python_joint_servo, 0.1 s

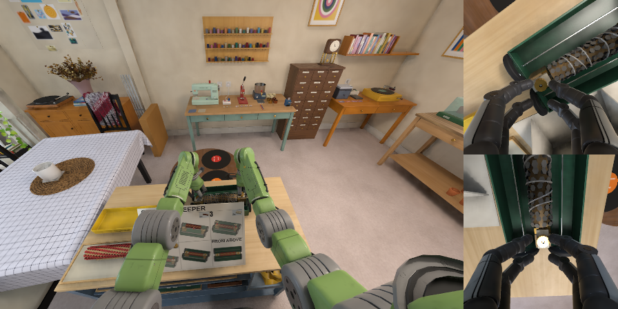R joints -9 30 24 49 134 129 145, 624 -112 995, 0 0 -100, 100 -4 0, 24, tips 18 -20 147, 18 20 147, -18 20 147, -18 -20 147. L joints -7 23 57 10 145 109 -150, 624 133 993, 0 0 -100, -53 -85 0, 24, tips 18 20 146, 18 -20 147, -18 -20 147, -18 20 147. Torso joints 844. Base. Camera 120 -8 1699, 75 -7 -65, -9 -100 0
right.servo_j([-0.158, 0.526, 0.419, 0.852, 2.331, 2.250, 2.535])
right.gripper.move(0.024)
right.move_thumb(0.018, -0.020, 0.147)
right.move_index(0.018, 0.020, 0.147)
right.move_middle(-0.018, 0.020, 0.147)
right.move_ring(-0.018, -0.020, 0.147)
left.servo_j([-0.120, 0.407, 0.989, 0.177, 2.525, 1.907, -2.618])
left.gripper.move(0.024)
left.move_thumb(0.018, 0.020, 0.146)
left.move_index(0.018, -0.020, 0.147)
left.move_middle(-0.018, -0.020, 0.147)
left.move_ring(-0.018, 0.020, 0.147)
torso.move(0.844)
base.move(0.000, 0.000, 0.000)

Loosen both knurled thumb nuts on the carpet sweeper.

right.servo_j([-0.157, 0.521, 0.444, 0.802, 2.360, 2.204, 2.695])
right.gripper.move(0.010)
right.move_thumb(0.018, -0.013, 0.144)
right.move_index(0.018, 0.009, 0.143)
right.move_middle(-0.018, 0.009, 0.143)
right.move_ring(-0.018, -0.009, 0.143)
left.servo_j([-0.118, 0.413, 0.925, 0.257, 2.518, 1.940, -2.820])
left.gripper.move(0.018)
left.move_thumb(0.018, 0.018, 0.146)
left.move_index(0.018, -0.018, 0.147)
left.move_middle(-0.018, -0.018, 0.147)
left.move_ring(-0.018, 0.018, 0.147)
torso.move(0.843)
